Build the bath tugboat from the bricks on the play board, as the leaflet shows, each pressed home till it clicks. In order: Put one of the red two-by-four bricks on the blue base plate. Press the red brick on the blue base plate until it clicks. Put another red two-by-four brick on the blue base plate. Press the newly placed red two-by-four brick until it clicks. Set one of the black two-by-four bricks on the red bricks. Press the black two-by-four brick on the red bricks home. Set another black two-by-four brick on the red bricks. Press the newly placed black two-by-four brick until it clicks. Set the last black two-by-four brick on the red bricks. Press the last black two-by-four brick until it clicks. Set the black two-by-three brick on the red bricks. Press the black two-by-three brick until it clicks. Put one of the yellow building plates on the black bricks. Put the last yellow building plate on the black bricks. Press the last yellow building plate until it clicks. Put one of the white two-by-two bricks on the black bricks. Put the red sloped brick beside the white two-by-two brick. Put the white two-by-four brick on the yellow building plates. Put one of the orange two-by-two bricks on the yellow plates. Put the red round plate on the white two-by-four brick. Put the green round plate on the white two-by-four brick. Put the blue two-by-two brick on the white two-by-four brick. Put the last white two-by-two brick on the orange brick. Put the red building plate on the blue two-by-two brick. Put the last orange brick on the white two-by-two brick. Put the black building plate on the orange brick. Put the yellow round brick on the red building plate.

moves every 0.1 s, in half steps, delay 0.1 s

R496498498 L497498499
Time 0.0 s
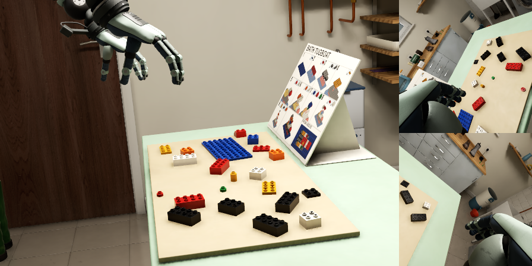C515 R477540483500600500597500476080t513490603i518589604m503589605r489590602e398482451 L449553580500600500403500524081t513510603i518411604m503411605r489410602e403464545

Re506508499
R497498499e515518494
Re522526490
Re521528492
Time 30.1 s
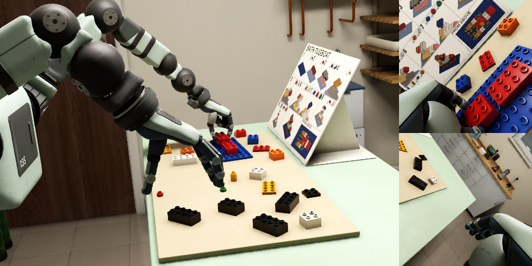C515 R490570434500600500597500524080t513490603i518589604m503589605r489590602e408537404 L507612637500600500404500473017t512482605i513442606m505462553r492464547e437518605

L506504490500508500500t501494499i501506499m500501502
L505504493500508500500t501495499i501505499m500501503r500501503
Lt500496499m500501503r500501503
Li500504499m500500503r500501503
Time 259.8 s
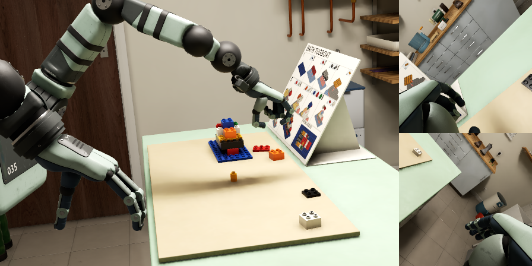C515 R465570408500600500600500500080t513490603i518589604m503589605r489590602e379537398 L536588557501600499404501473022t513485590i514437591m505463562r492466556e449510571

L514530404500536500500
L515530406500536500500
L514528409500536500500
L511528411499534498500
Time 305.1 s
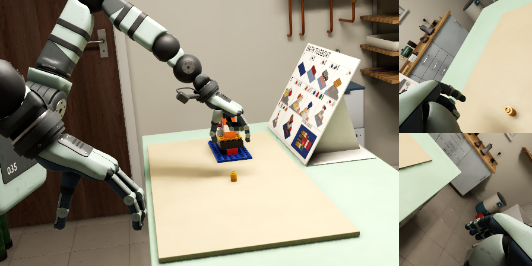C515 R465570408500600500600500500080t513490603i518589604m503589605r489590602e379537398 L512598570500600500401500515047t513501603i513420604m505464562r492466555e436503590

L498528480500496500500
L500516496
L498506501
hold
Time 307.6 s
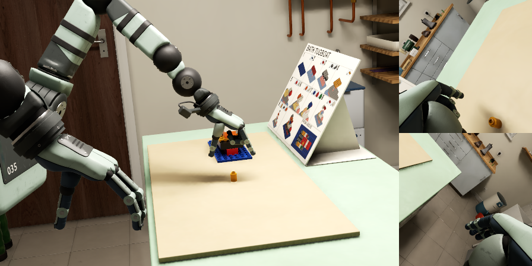C515 R465570408500600500600500500080t513490603i518589604m503589605r489590602e379537398 L512603566500600500401500512061t513510603i512411604m505464562r492466555e439505587

L497520499t500486501i500510502
L496520500t500488500i500511501
L497520502t500490500i500511500
L499518503t500490500i500509500
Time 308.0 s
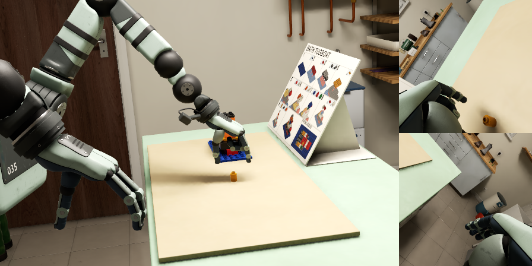C515 R465570408500600500600500500080t513490603i518589604m503589605r489590602e379537398 L511607566500600500401500512038t513494605i513423606m505464562r492466555e442506587

L498516501t500494500i500509500
L498512501t500496500i500510500
Li500509500
Lt500498500i500504500
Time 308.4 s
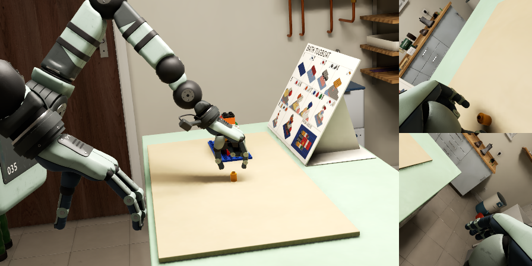C515 R465570408500600500600500500080t513490603i518589604m503589605r489590602e379537398 L511610566500600500401500512025t513487605i513435606m505464562r492466555e444508587

Lt500497500i500503500
Lt500496500
L498502501t500496499i500506499
L499512498t500498500i500501500
L498522497500498500500
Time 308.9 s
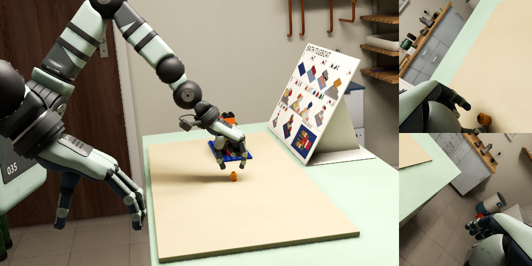C515 R465570408500600500600500500080t513490603i518589604m503589605r489590602e379537398 L511610566500600500401500512018t513483605i513440606m506464562r492466555e444508587

L497526499i500498500
L498524501
L498514501
L498504501
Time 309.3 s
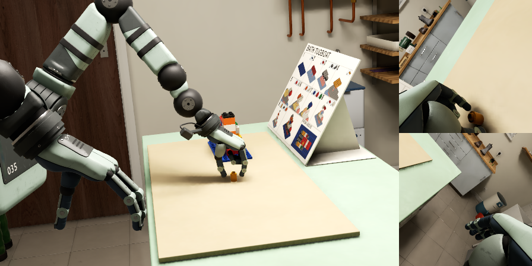C515 R465570408500600500600500500080t513490603i518589604m503589605r489590602e379537398 L511616566500600500401500511018t513482605i513440605m506464562r492466555e448511586

hold
hold
Lt500497500i500502500
Lt500494500i500505500
Lt500494500i500505500
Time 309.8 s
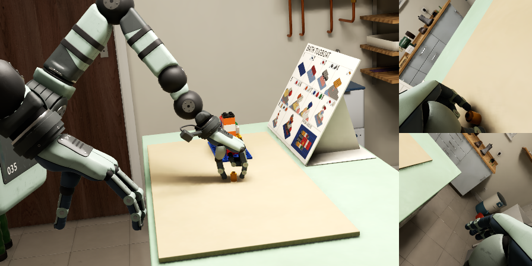C515 R465570408500600500600500500080t513490603i518589604m503589605r489590602e379537398 L511616565500600500401500511016t513481605i513440605m506464562r492466555e448511586

Lt500494500i500505500
Lt500495500i500505500
Lt500495500i500505500
Lt500495500i501506500
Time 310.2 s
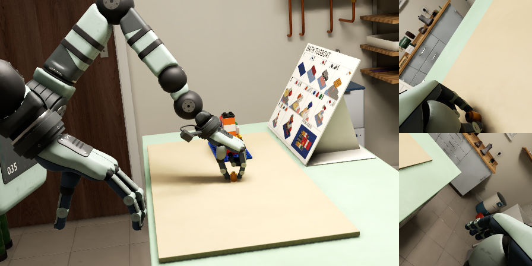C515 R465570408500600500600500500080t513490603i518589604m503589605r489590602e379537398 L511616566500600500401500511006t513474605i513446606m506464562r492466555e448511586

Lt500498500i500502500
Lt500495498i501506498
Lt501490496i502510496m500500498r500500498
Lt501486495i502513495m500500497
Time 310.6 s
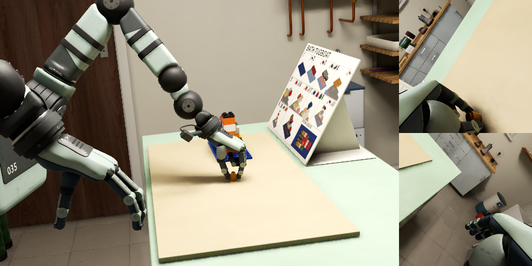C515 R465570408500600500600500500080t513490603i518589604m503589605r489590602e379537398 L511616566500600500401500511004t513473605i513449606m506464562r492466555e448511586

Lr500500498
Lm500500497r500500498
Lm500500497r500500498
L498496501r500500498
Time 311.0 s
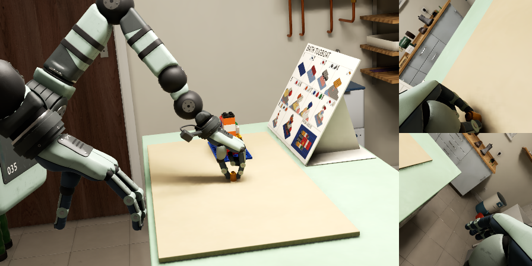C515 R465570408500600500600500500080t513490603i518589604m503589605r489590602e379537398 L511616566500600500401500511003t513472604i513449605m506464558r492466552e448511586

L499488503m500500497r500500498
L499478503
L498466504m500500497r500500498
L497460502
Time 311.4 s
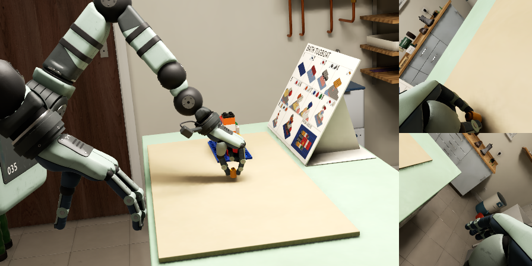C515 R465570408500600500600500500080t513490603i518589604m503589605r489590602e379537398 L511613566500600500401500511003t513472604i513449605m506464555r492466550e447510586

L498474501m500499498r500500498
L498490501
hold
Lt502487496r500499499
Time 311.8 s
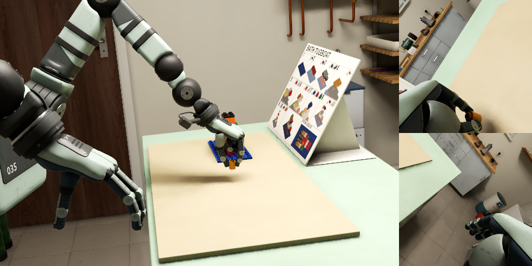C515 R465570408500600500600500500080t513490603i518589604m503589605r489590602e379537398 L511609566500600500401500511004t513472604i513449605m506463553r492466548e443507586

L498496501
L498482504500502500500
L498466508500504500500
L499450522499508498500
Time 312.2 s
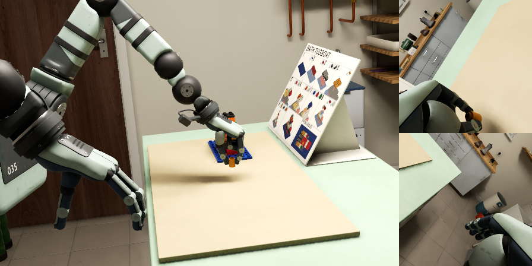C515 R465570408500600500600500500080t513490603i518589604m503589605r489590602e379537398 L511605566500600500401500512004t513472604i513449605m506463553r492465547e440505587

L500440539500514500500
L500444564500518500500
L501454585500520500500
L502462596500520500500
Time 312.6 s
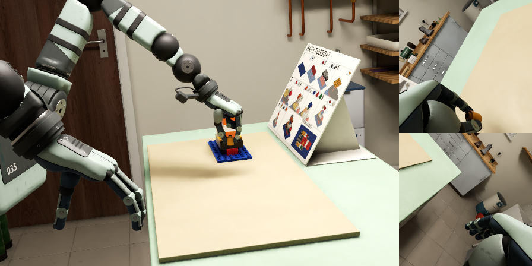C515 R465570408500600500600500500080t513490603i518589604m503589605r489590602e379537398 L511593579500600500403500524004t513472604i513449605m506463553r492465547e431503598

L501466597500520500500
L500468599500522500500
L500472599500522500500
L500474599500520500500
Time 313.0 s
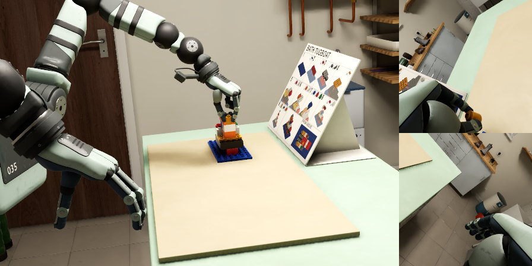C515 R465570408500600500600500500080t513490603i518589604m503589605r489590602e379537398 L512587597500600500407500538004t513472604i513449605m506463553r492465547e426506607

L502476598500520500500
L502478598500520500500
L501486594501520502500
L501508578501518502500
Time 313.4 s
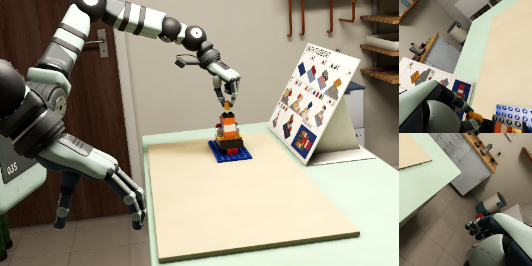C515 R465570408500600500600500500080t513490603i518589604m503589605r489590602e379537398 L512583619500600500414500551001t514470604i513450605m506463553r492465547e425511615

L501532553500514500500
L499540531500510500500
L498532513
L498516501
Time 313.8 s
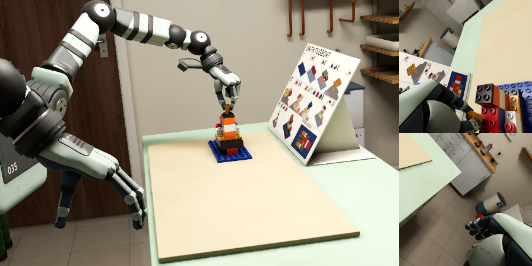C515 R465570408500600500600500500080t513490603i518589604m503589605r489590602e379537398 L512589629499600500420499560002t514471604i513450605m506463553r492465547e429519621

hold
hold
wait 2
L497500499
L498500501499500498500
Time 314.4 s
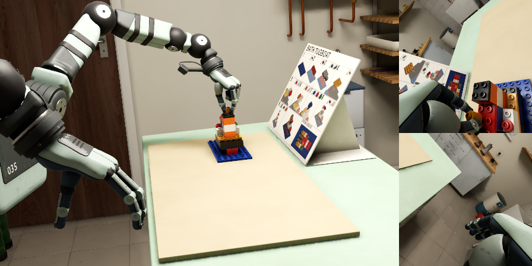C515 R465570408500600500600500500080t513490603i518589604m503589605r489590602e379537398 L513590629499600500420499559003t514472604i513449605m506463553r492465547e430520622

L497502502497500499500
L497502502
hold
hold
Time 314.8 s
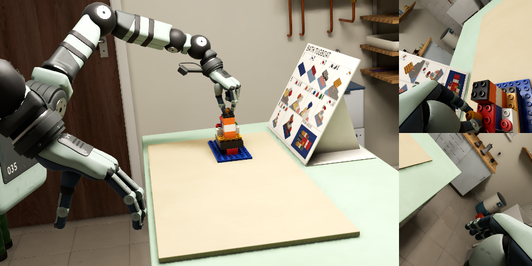C515 R465570408500600500600500500080t513490603i518589604m503589605r489590602e379537398 L512591629500600499420500559003t514472604i513449605m506463553r492465547e430521622

hold
hold
hold
L496498498
hold
